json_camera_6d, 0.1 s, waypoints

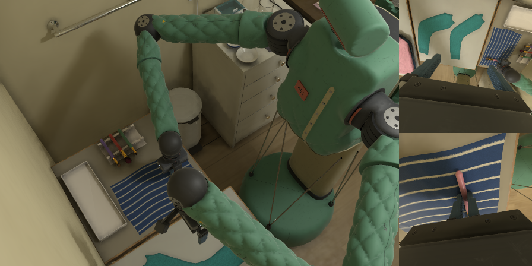R -99 155 1561, 2 57 82, 83 -47 30, 11. L -27 228 1021, 0 53 85, -55 -71 44, 110. Base. Camera 2224, 0 -53 -85
{"right": {"position": [-0.099, 0.155, 1.561], "rotation": [-0.554, -0.680, 0.481, 0.832, -0.467, 0.299], "gripper": 0.011}, "left": {"position": [-0.027, 0.228, 1.021], "rotation": [-0.837, 0.465, -0.289, -0.547, -0.712, 0.440], "gripper": 0.110}, "base": [0.000, 0.000, 0.000]}

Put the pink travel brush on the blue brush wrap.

{"right": {"position": [-0.099, 0.155, 1.562], "rotation": [-0.547, -0.682, 0.486, 0.837, -0.465, 0.289], "gripper": 0.019}, "left": {"position": [-0.027, 0.227, 1.021], "rotation": [-0.837, 0.464, -0.290, -0.547, -0.712, 0.439], "gripper": 0.110}, "base": [0.000, 0.000, 0.000]}
